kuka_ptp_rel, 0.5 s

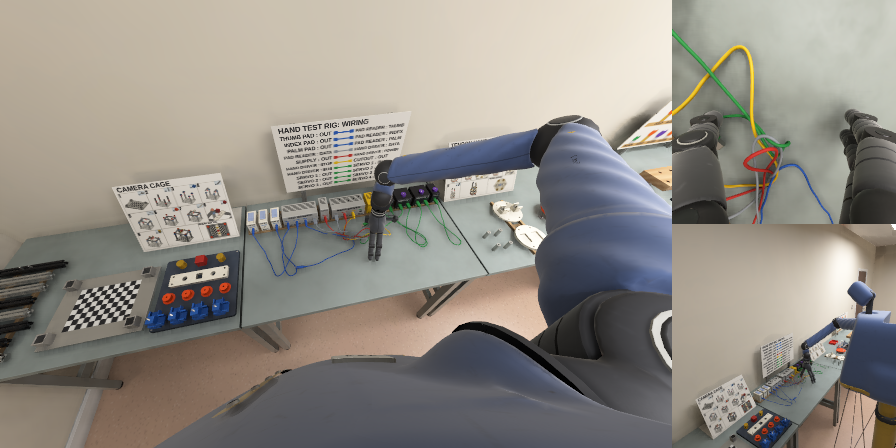R joints 79 47 -112 103 -63 -11 -21, 654 -303 28, -6 2 -100, -96 26 6, 152, tips 0 -93 176, 15 91 178, -15 91 178. Torso joints 874. Base. Head -12 52. Camera 131 -23 883, 60 -12 -79, -21 -98 0

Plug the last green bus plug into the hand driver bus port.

PTP_REL {A1 -0.31, A2 0.52, A3 0.02, A4 1.79, A5 -0.09, A6 -1.01, A7 1.06}
